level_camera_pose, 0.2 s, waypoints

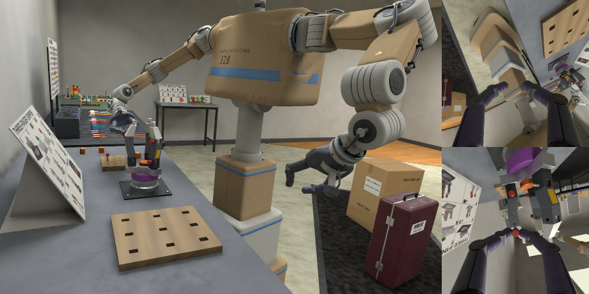R -323 225 1038, 43 22 -88, 89 -24 38, 10, tips 0 -13 146, 0 14 147. L 199 235 633, -28 72 64, -94 -34 -3, 25, tips 0 21 146, 0 -20 147. Base. Camera 422, 2 24 97, 100 -8 0
R419556510543522412589476538010t500500500i500500500 L550559408472572564406466497025t500500500i500500500 B500500500

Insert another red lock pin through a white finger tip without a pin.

R419557509544522413589476539000t500506498i500491497
